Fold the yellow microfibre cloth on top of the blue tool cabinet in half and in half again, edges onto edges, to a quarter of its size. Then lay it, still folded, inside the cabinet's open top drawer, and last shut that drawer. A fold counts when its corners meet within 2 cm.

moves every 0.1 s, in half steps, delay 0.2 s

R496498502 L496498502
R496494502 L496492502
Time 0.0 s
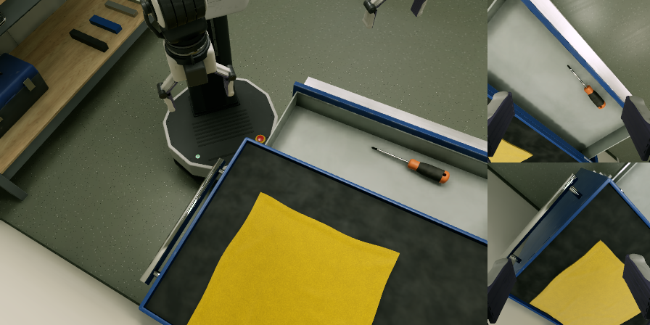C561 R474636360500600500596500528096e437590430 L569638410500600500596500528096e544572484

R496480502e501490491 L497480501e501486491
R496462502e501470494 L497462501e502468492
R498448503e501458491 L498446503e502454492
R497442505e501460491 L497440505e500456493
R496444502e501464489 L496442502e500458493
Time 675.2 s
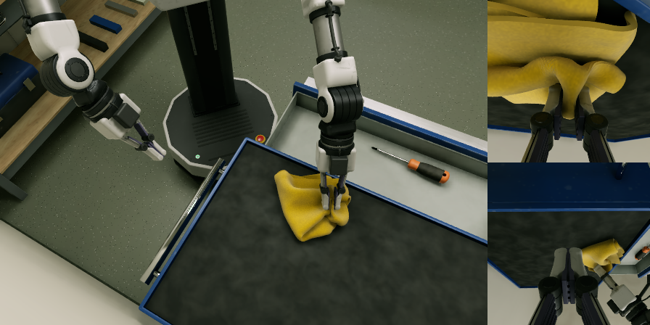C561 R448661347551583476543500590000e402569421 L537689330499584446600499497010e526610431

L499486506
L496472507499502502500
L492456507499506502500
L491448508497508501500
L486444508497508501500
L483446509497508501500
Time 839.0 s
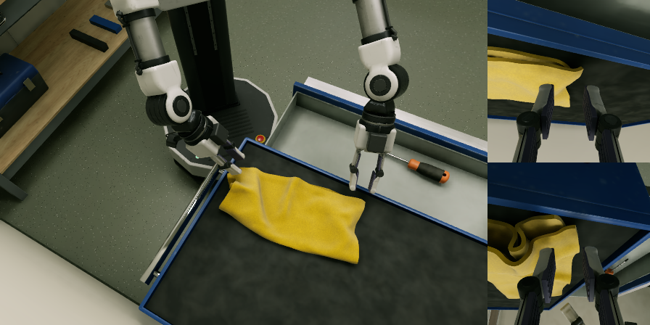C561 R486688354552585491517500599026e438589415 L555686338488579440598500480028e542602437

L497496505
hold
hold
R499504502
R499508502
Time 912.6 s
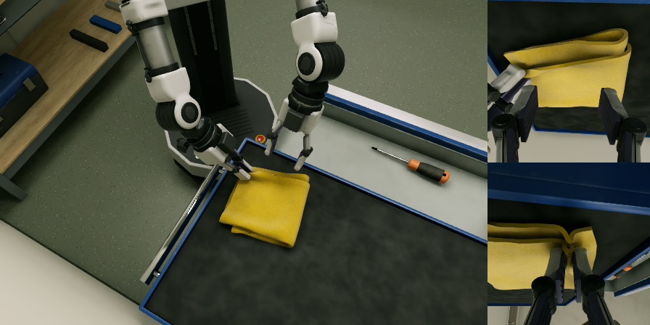C561 R491691350554583484528500596007e440593415 L513677352473588462585504448058e516588440

R500504507
hold
R500494504
hold
hold
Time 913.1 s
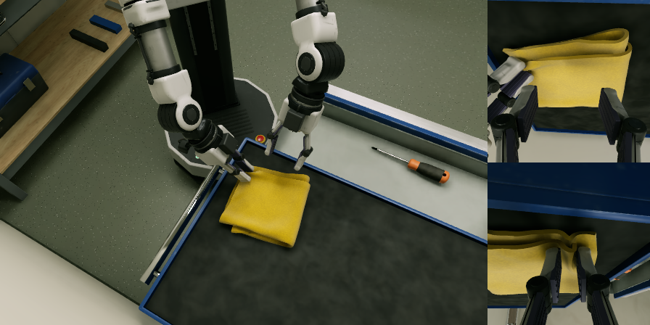C561 R491692351554583484528500596014e441594415 L513677352473588462585504448058e516588440

hold
R499496502
R498494503500500500493
R500494504500500500493
R500498507500500500493
hold
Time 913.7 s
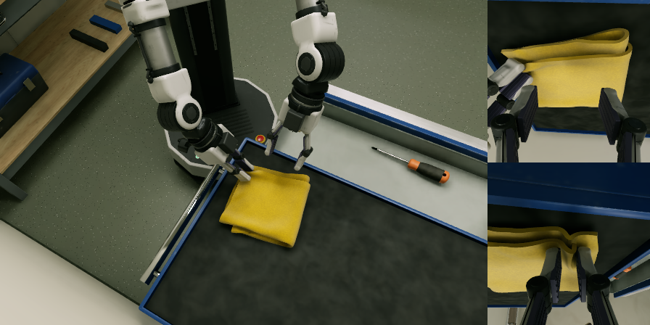C561 R491692351554583484528500596011e441593415 L513677352473588462585504448058e516588440

hold
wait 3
R500490504
R500484504
R498486503
hold
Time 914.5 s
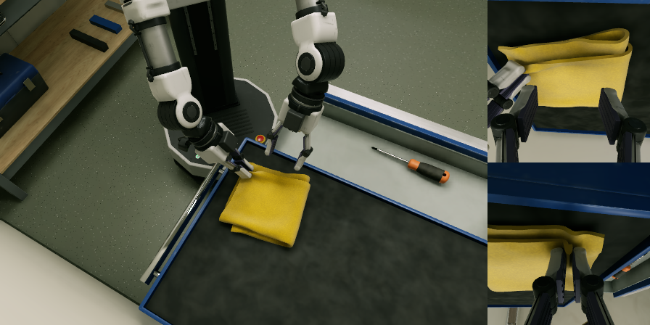C561 R491691351554583484529500596006e441593415 L513677352473588462585504448058e516588440

hold
hold
R500498507
R499498513
R501498519
R499500522
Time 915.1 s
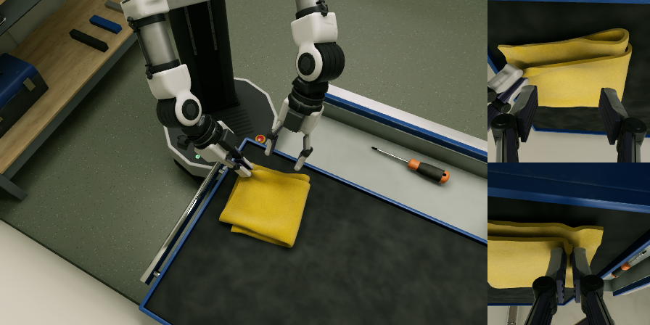C561 R491690352554583484529500596006e441591416 L513677352473588462585504448058e516588440

R500506521
R497510517
R499510509
R499508506
hold
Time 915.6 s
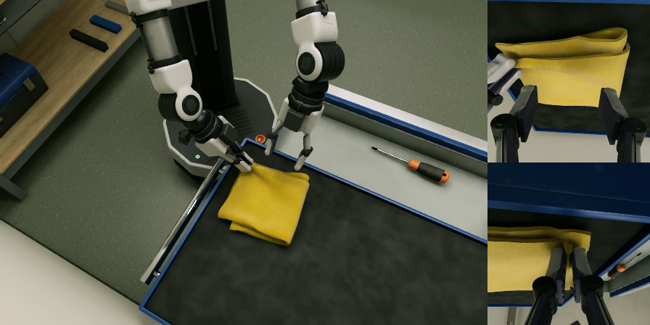C561 R491691356554583484529500596006e442590418 L513677352473588462585504448058e516588440

hold
hold
R498500503
R500500504500500500509
R500500507
R502500513500500500521
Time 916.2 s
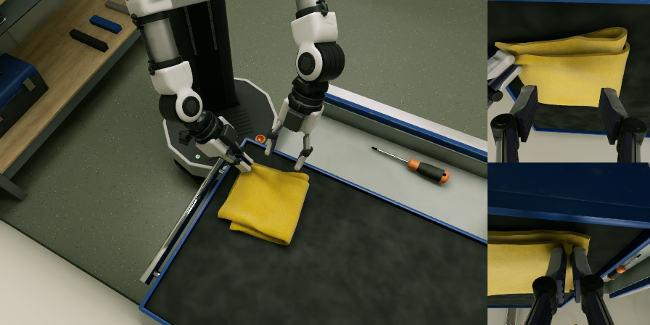C561 R491692356554583484528500596006e443591418 L513677352473588462585504448058e516588440

R503498515
R503498518500500500509
R503494515
R502490513
R501474505
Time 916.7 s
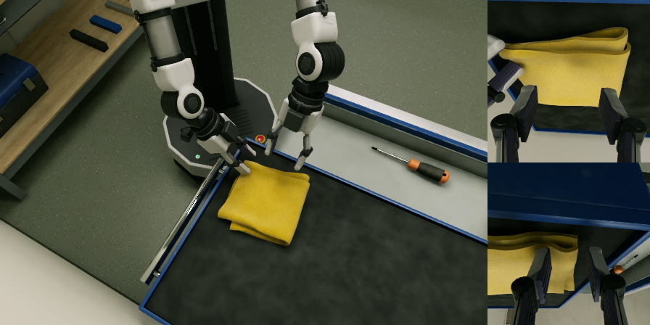C561 R492692358554583484529500596034e444590419 L513677352473588462585504448058e516588440

R499464502
R499472502
R498486503
hold
hold
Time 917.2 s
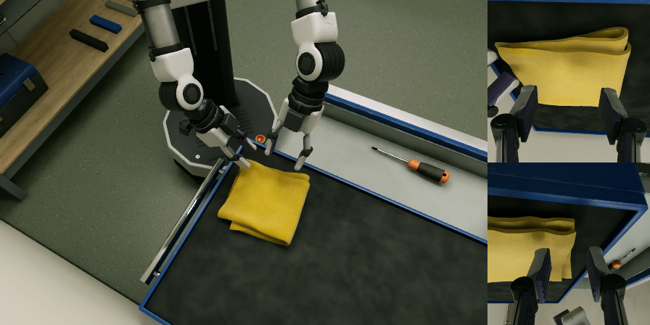C561 R492687359554583484529500596034e444586422 L513677352473588462585504448058e516588440

hold
R487490499500500500505
R471480497501502498511
R455470495
R444466493501504498507
R439466490501504498500
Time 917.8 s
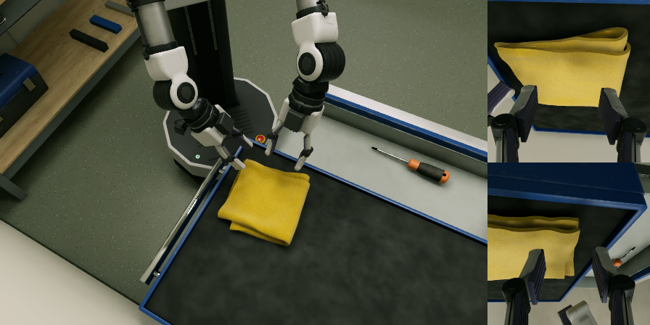C561 R489685358554583484529499596045e442585422 L513677352472588462585504448058e516588440

R436470491500506496506
R434476490498506496500
R434484490498506496503
R448490491497504498500
R464496495
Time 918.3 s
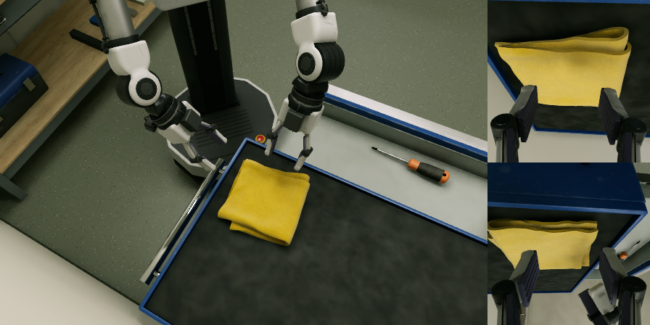C561 R473677355556581481533499594059e428578420 L513677352473588462585504448058e516588440

R484498500497502501500
hold
hold
R501498503
hold
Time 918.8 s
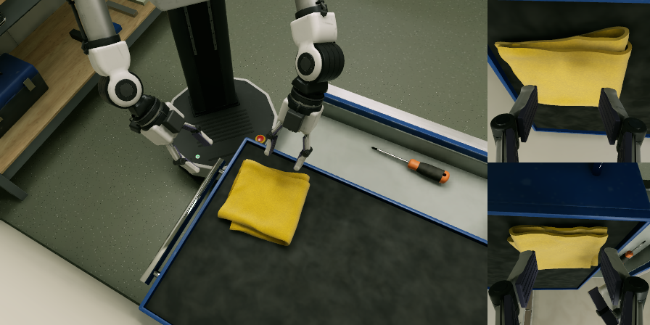C561 R467677354556580479535500594060e421576418 L513677352473588462585504448058e516588440

L497500498497498501500
L492506486495496501500
L484512472492494502497
L479518460487490502500
L475522456485488503496
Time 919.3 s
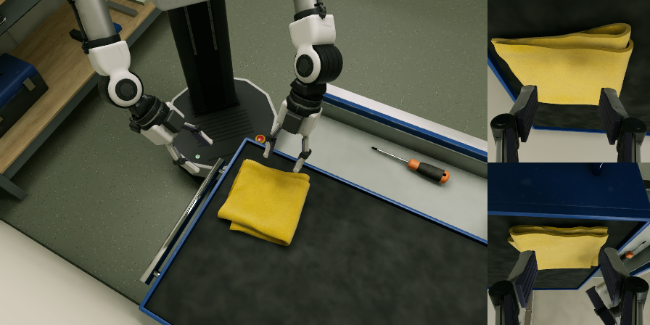C561 R467677354556580479535500594060e421576418 L512678350473587460586503449058e515589440

L475522456485486503500
L476522461486488504500
L481522468489492503500
L487522474492494502500
L490524478492494502500
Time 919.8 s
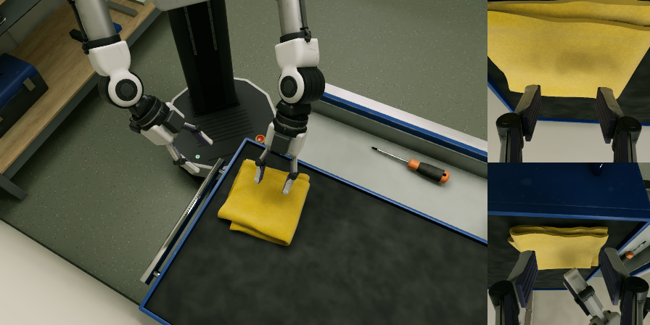C561 R467677354556580479535500594060e421576418 L506683339475582448590501457052e512597435

L491522483494494503500
L493516489495494501500
L496508495
hold
L501498503
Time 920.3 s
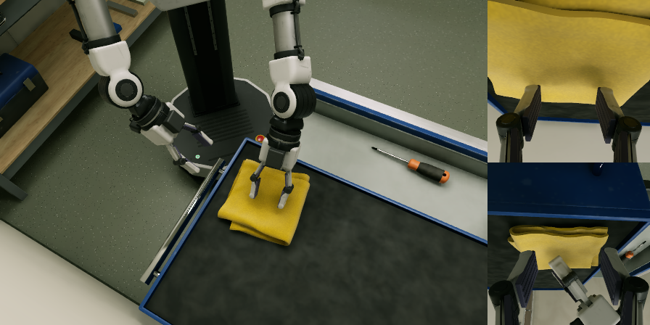C561 R467677354556580479535500594060e421576418 L503689333476579444592500462052e511605432

hold
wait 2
L501504505
L501508505
L500510504
L500510504
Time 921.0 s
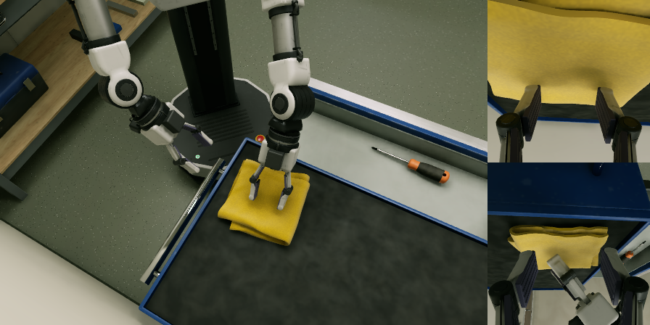C561 R467677354556580479535500594060e421576418 L503690333477579443592500462052e511605432

L500512504
L501512505
L501510505
L501510505
L500512504
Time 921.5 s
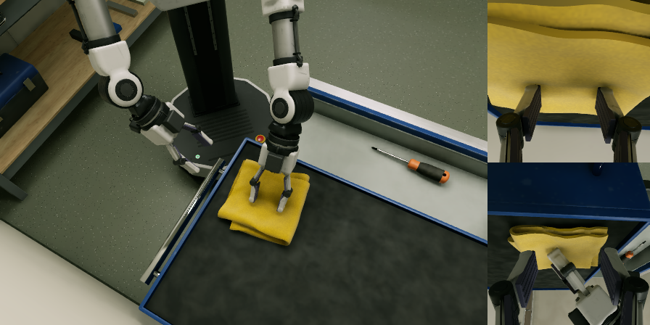C561 R467677354556580479535500594060e421576418 L503693333477579443592500462052e511607431

L501498505
L501494505
hold
L501500503
hold
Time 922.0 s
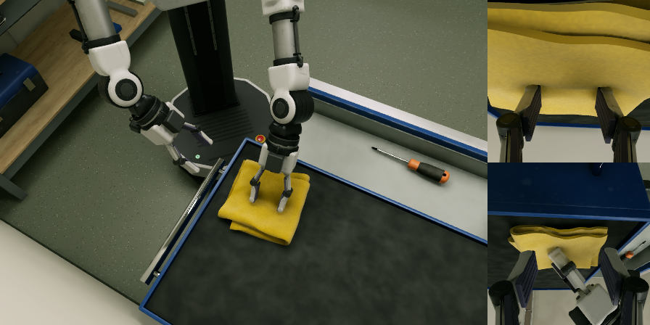C561 R467677354556580479535500594060e421576418 L503693333477579443592500462052e511608431

hold
L509500501
L517500498
L526500494
L532500493
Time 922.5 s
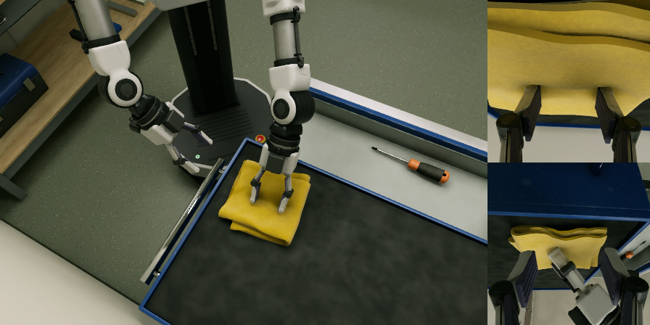C561 R467677354556580479535500594060e421576418 L504693333477579443592500462052e511608431

L535500490
L535498490
L533500491
L534500492
L534498489
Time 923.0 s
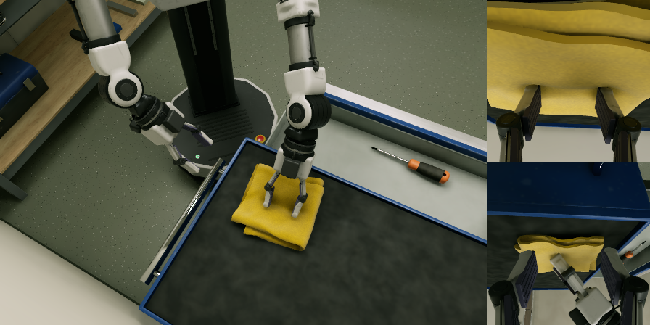C561 R467677354556580479535500594060e421576418 L512693330476579443592500462052e517611430

L535498490
L535500490
L534500489
L533500491
L532500493
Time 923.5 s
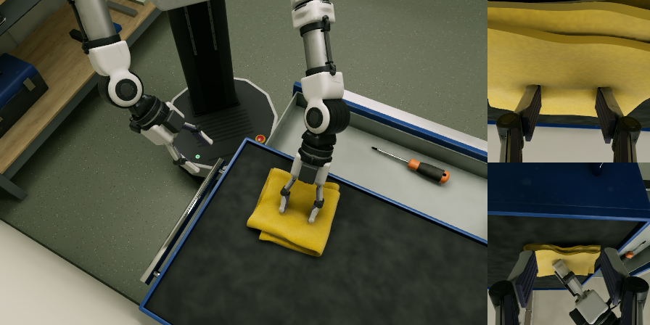C561 R467677354556580479535500594060e421576418 L520693326476579443592500462052e523616429

L526500494
L518500497
L509498501
hold
hold
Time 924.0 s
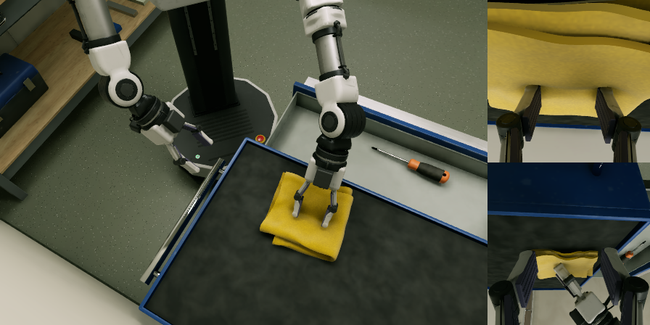C561 R467677354556580479535500594060e421576418 L527693324477579443592500462052e528622428

hold
L500486504
L497472505497502501497
L485460510498502499500
L470458520498504496495
L454468529497504494500
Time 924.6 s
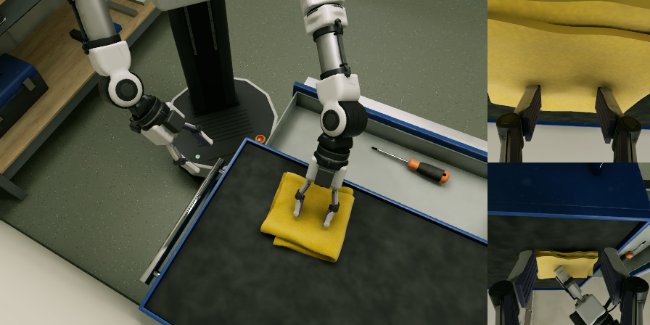C561 R467677354556580479535500594060e421576418 L527691324476579443592500462051e528620429

L446482534496504491500
L445496535496504491500
L453504530496504491497
L456510528496504491500
L460514526496504491500
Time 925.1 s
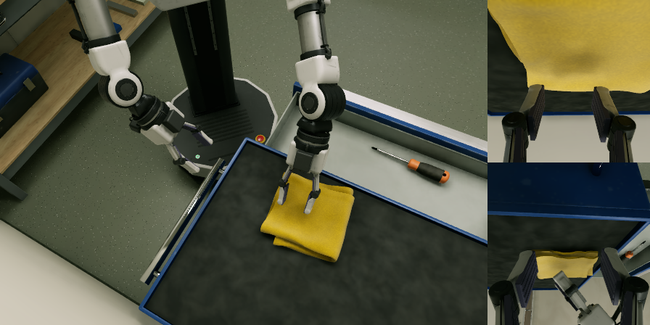C561 R467677354556580479535500594060e421576418 L516685329479578441591493459046e519606432

L471512523497502494500
L481508517
L491502511499500497500
hold
hold
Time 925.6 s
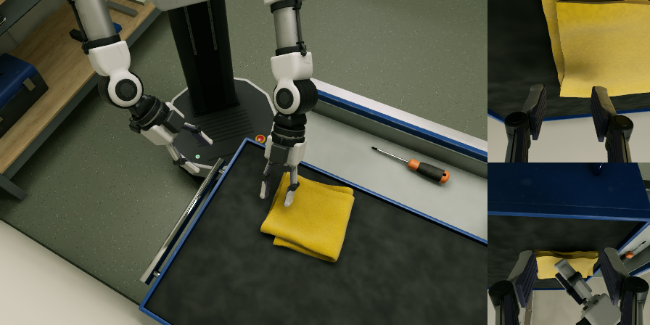C561 R467677354556580479535500594060e421576418 L508688334483578439589487457043e511602433

hold
L505508503502502501493
L511516501
L511514501502500501500
hold
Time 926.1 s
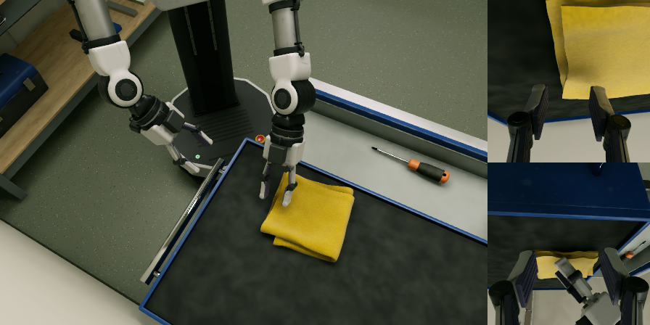C561 R467677354556580479535500594060e421576418 L508689334483578440589486457036e510602433

hold
hold
hold
hold
hold
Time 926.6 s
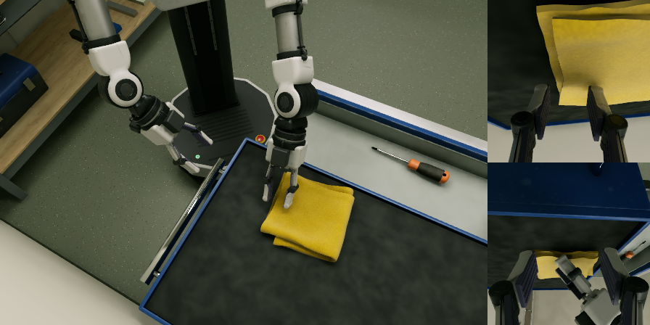C561 R467677354556580479535500594060e421576418 L509690334483578440589487457036e512604433

L502502504
L500506504
L500508504
L500510504
L501510505
L501512505
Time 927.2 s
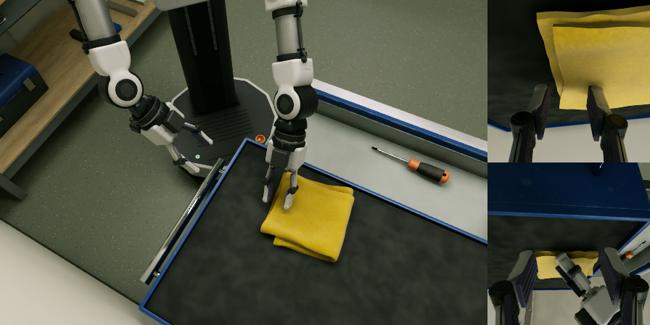C561 R467677354556580479535500594060e421576418 L509692334483578440589487457036e512605432

L500512504
L500510504
L501498505
hold
L500498504
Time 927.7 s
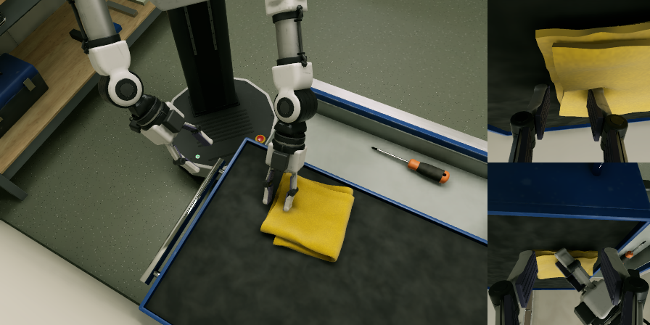C561 R467677354556580479535500594060e421576418 L509694334483578440589486457036e512607432

hold
L500500504
hold
L500500504500500500491
L502500504
L506498501499500502487
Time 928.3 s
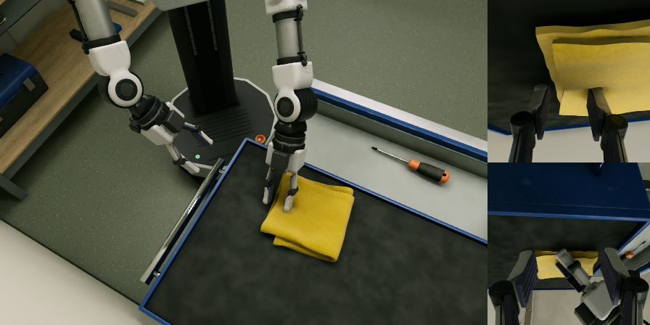C561 R467677354556580479535500594060e421576418 L509694334483578440589486457036e512606432

L509498501
L509498501500500500490
L509498501500500500491
L509498501500500500494
L509498501500500500495
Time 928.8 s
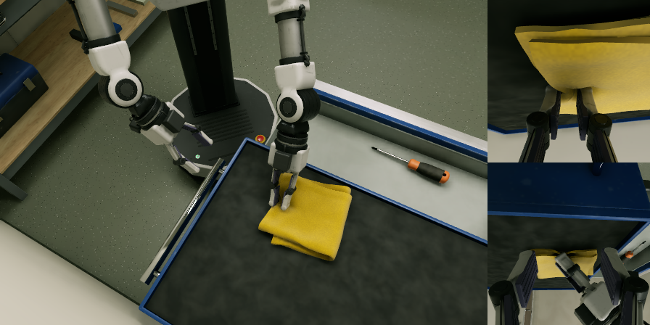C561 R467677354556580479535500594060e421576418 L510694333483578440589486457011e513607432

L509498501
hold
hold
L502498504499500502490
hold
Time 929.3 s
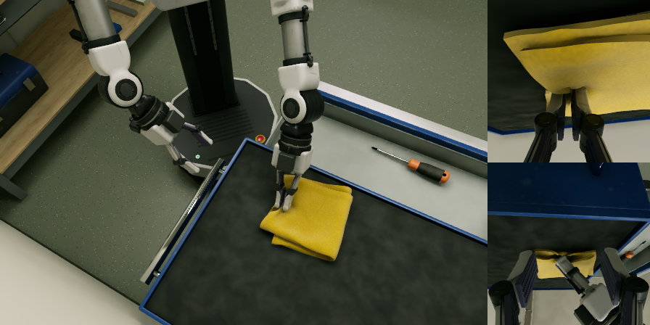C561 R467677354556580479535500594060e421576418 L512693332483578440589486457005e515607431

hold
hold
L502484504
L505472503
L505462503501500498500
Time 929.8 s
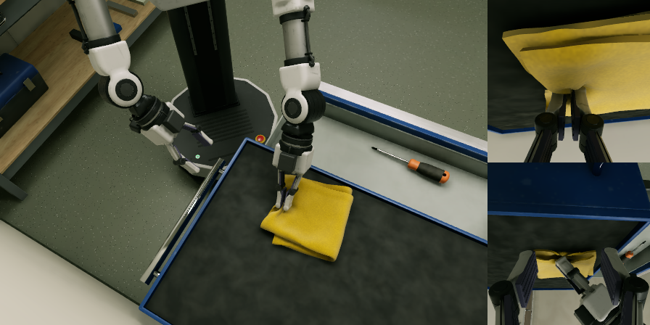C561 R467677354556580479535500594060e421576418 L512693332483578440589487457004e515607431

L504466505
L502476504
L502488504
hold
hold
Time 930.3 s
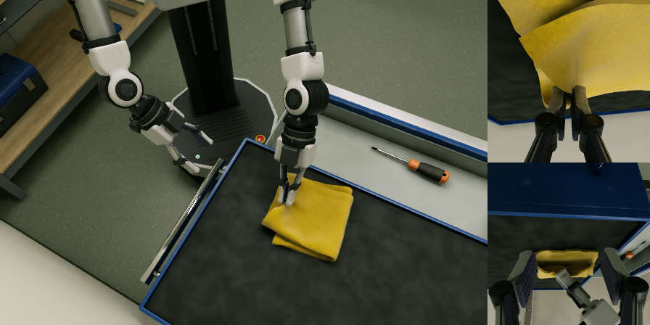C561 R467677354556580479535500594060e421576418 L513686332483579440589486457004e515603433

hold
L497510505
L494522506497500501500
L494530506
L494528506
L496518507
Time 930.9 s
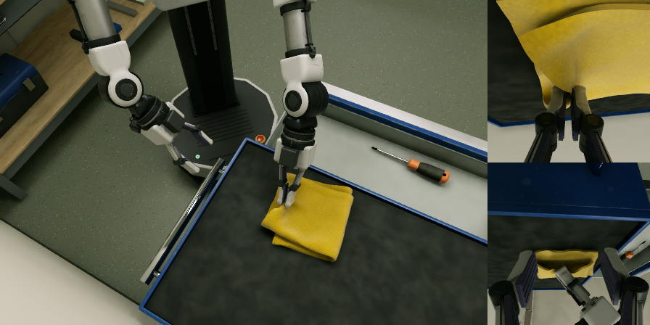C561 R467677354556580479535500594060e421576418 L513688332483578440589486457004e515604432

hold
L501498505
hold
hold
L496500507500500500512
L491498508500500500524
